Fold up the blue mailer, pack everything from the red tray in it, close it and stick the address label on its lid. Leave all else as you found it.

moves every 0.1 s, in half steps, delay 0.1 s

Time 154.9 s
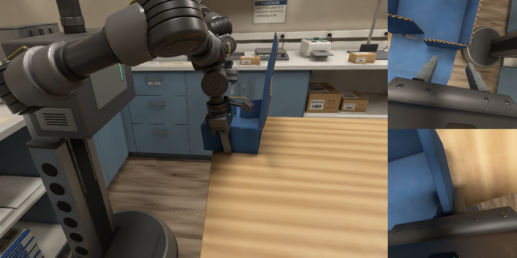C528 R522601411519598495474500403009e491506363 L524590484488590458402497522062e499507563

L519502530496472526500
L519504533498470527494
L521504531498470527500
L521504531498470527494
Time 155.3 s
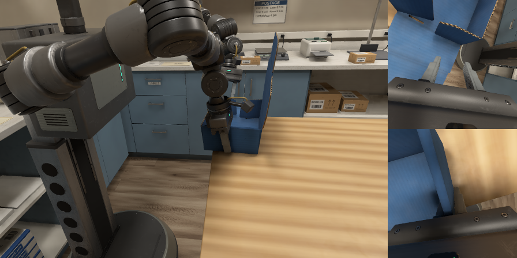C528 R522601411519598495474500403009e491506363 L528590489481587453402481504050e498510566

L522502532496470526500
L521502531496470526494
L521502531498470527500
L521502531498470527495
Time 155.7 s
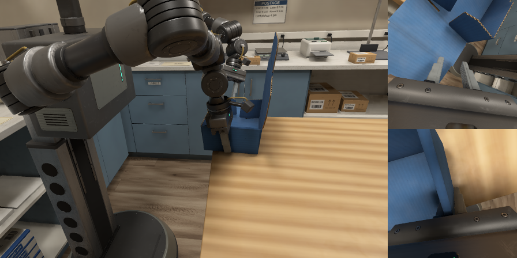C528 R522601411519598495474500403009e491506363 L532591495476581447408463485038e497514569

L522502532498470527500
L523506531496470526494
L523508531496470526500
L522512532496470526494
